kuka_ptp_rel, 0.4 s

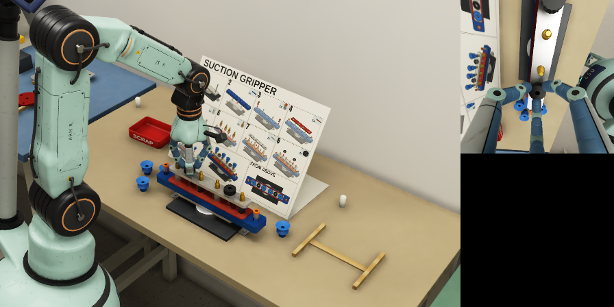R joints -5 -9 127 -1 52 -168, 302 26 973, -1 0 -100, -99 11 1, 24, tips 0 -19 147, 18 7 147, -18 9 147. Torso joints 191. Base. Camera -428 -1112 1966, 49 65 -58, 81 -59 2

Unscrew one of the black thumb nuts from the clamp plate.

PTP_REL {A1 0.08, A2 -0.73, A3 -0.63, A4 0.13, A5 1.34, A6 0.97}
GRIP(18.5)
SET_thumb({thumb_x 0.0, thumb_y -3.1, thumb_z -0.5})
SET_index({index_x 0.9, index_y 4.1, index_z -0.5})
SET_middle({middle_x -2.3, middle_y 2.1, middle_z -0.1})
